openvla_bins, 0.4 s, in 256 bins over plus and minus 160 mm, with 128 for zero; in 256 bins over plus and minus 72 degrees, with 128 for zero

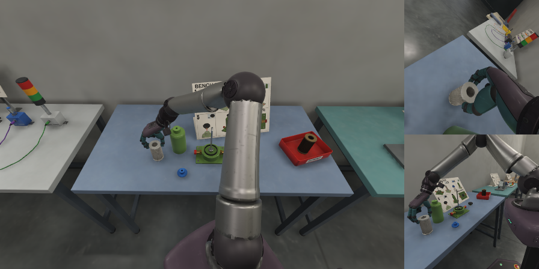R -224 49 838, 0 68 73, -100 6 -6, 51, tips 15 13 124, 23 80 126, 6 78 125, -10 40 66, -21 39 59. Base. Camera 742, 0 -68 -73

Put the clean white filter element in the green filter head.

128 128 128 128 128 128 88 128 131 128 128 126 128 128 125 128 128 128 128 128 128 128 128 128 128
